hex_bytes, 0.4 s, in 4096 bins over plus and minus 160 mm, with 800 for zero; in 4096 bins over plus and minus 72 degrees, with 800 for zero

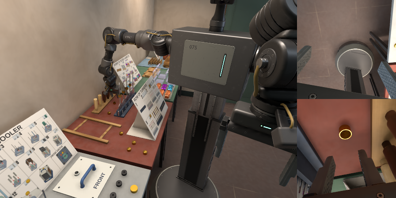R -252 676 1297, 7 91 42, -98 -2 22, 39. L 215 281 259, 0 100 0, -83 0 56, 110. Camera 747, 2 47 88, 100 -3 0

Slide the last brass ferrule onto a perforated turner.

89B8388D97CD7CE75CA55800800800800800800000
